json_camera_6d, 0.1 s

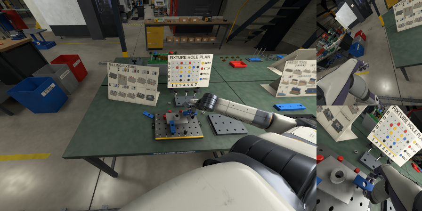R 218 46 711, 1 69 73, -5 -72 69, 22, tips 16 28 124, 23 65 125, 5 64 124, -10 43 56, -22 42 51. L -579 175 220, 0 69 73, 47 64 -61, 96, tips 15 12 123, 21 -106 124, 4 -106 125, -13 -107 122, -28 -104 102. Base. Head -28 47. Camera 1496, 0 -69 -73
{"right": {"position": [0.218, 0.046, 0.711], "rotation": [-0.999, 0.043, -0.032, -0.053, -0.724, 0.688], "gripper": 0.022, "thumb": [0.016, 0.028, 0.124], "index": [0.023, 0.065, 0.125], "middle": [0.005, 0.064, 0.124], "ring": [-0.010, 0.043, 0.056], "little": [-0.022, 0.042, 0.051]}, "left": {"position": [-0.579, 0.175, 0.220], "rotation": [0.885, -0.338, 0.320, 0.466, 0.643, -0.608], "gripper": 0.096, "thumb": [0.015, 0.012, 0.123], "index": [0.021, -0.106, 0.124], "middle": [0.004, -0.106, 0.125], "ring": [-0.013, -0.107, 0.122], "little": [-0.028, -0.104, 0.102]}, "base": [0.000, 0.000, 0.000], "head": [-0.485, 0.813]}

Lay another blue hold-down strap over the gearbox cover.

{"right": {"position": [0.217, 0.049, 0.715], "rotation": [-0.998, 0.047, -0.033, -0.057, -0.725, 0.686], "gripper": 0.007, "thumb": [0.019, 0.062, 0.110], "index": [0.021, 0.046, 0.118], "middle": [0.005, 0.049, 0.117], "ring": [-0.011, 0.042, 0.056], "little": [-0.022, 0.042, 0.051]}, "left": {"position": [-0.579, 0.175, 0.220], "rotation": [0.885, -0.338, 0.320, 0.465, 0.643, -0.608], "gripper": 0.096, "thumb": [0.015, 0.012, 0.123], "index": [0.021, -0.106, 0.124], "middle": [0.004, -0.106, 0.125], "ring": [-0.013, -0.107, 0.122], "little": [-0.028, -0.104, 0.102]}, "base": [0.000, 0.000, 0.000], "head": [-0.484, 0.813]}
